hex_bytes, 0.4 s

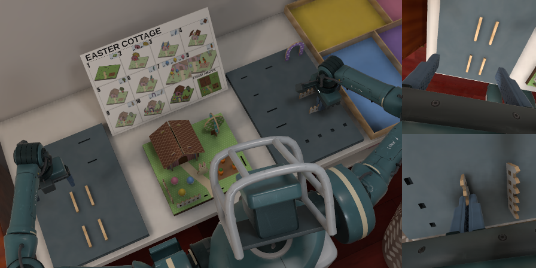R 324 1570 938, 0 100 0, -41 0 91, 3. L -457 1397 588, 0 100 0, 91 0 41, 90. Base. Camera 1614, -4 88 47, 100 4 0

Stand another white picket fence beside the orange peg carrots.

960790614800800800FFF8008008008008008002F1800800800
